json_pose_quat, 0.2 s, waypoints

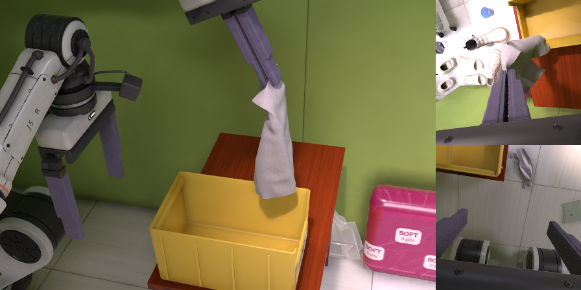R 371 32 553, 0 0 -100, 0 -100 0, 128. L 601 196 693, 42 1 -91, -91 10 -41, 3. Camera 752 -518 1107, -26 76 -59, 96 28 -6
{"right": {"position": [0.371, 0.032, 0.553], "rotation": [0.001, 1.000, 0.000, 0.000], "gripper": 0.128}, "left": {"position": [0.601, 0.196, 0.693], "rotation": [0.159, -0.657, 0.723, -0.141], "gripper": 0.003}}

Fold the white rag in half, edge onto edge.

{"right": {"position": [0.371, 0.032, 0.552]}, "left": {"position": [0.599, 0.139, 0.696], "rotation": [0.150, -0.656, 0.727, -0.137], "gripper": 0.001}}
